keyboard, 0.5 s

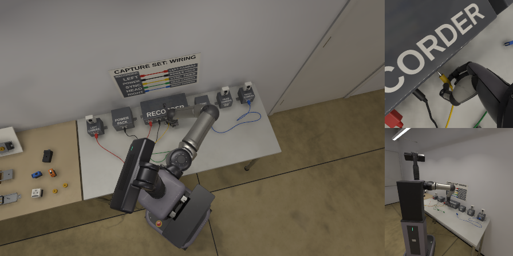R -139 1482 623, -64 77 -10, 73 64 24, 0, tips 16 30 90, 15 48 91, 6 37 53, -9 36 47. Base. Camera 1514, 1 93 38, 100 -1 0

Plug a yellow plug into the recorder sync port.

> a1 f1 w9
